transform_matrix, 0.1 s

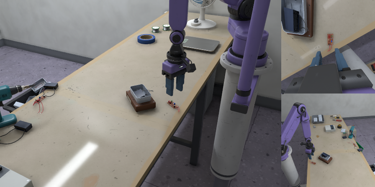R 228 49 89, 0 -1 -100, -39 -92 0, 42. Camera -83 890 634, 41 -74 -53, -88 -47 -2
matrix: 0.921 -0.389 0.003 0.228 -0.389 -0.921 -0.007 0.049 0.006 0.005 -1.000 0.089; gripper: 0.042

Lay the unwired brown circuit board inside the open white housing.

matrix: 0.905 -0.426 0.000 0.223 -0.426 -0.904 -0.018 0.048 0.008 0.017 -1.000 0.081
